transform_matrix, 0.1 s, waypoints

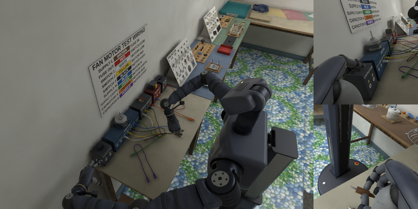R 333 -233 78, -37 -19 -91, -47 88 1, 1, tips 18 34 107, 19 56 109, 6 44 68, -10 41 60, -22 40 54. L 638 241 152, -16 -58 -80, -44 76 -47, 96, tips 15 12 123, 21 -106 124, 4 -106 125, -13 -107 122, -28 -104 102. Camera 188 613 1166, 25 -67 -70, -93 -37 1
right matrix: -0.802 -0.467 -0.373 0.333 -0.427 0.884 -0.189 -0.233 0.418 0.008 -0.909 0.078; gripper: 0.001; thumb: 0.018 0.034 0.107; index: 0.019 0.056 0.109; middle: 0.006 0.044 0.068; ring: -0.010 0.041 0.060; little: -0.022 0.040 0.054
left matrix: -0.882 -0.444 -0.158 0.638 -0.281 0.765 -0.579 0.241 0.378 -0.467 -0.800 0.152; gripper: 0.096; thumb: 0.015 0.012 0.123; index: 0.021 -0.106 0.124; middle: 0.004 -0.106 0.125; ring: -0.013 -0.107 0.122; little: -0.028 -0.104 0.102

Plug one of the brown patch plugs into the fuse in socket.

right matrix: -0.729 -0.593 -0.343 0.336 -0.538 0.805 -0.250 -0.256 0.424 0.002 -0.905 0.087; gripper: 0.000; thumb: 0.018 0.037 0.105; index: 0.019 0.053 0.107; middle: 0.006 0.044 0.067; ring: -0.010 0.042 0.060; little: -0.021 0.040 0.054
left matrix: -0.880 -0.449 -0.152 0.638 -0.287 0.760 -0.583 0.242 0.377 -0.470 -0.798 0.153
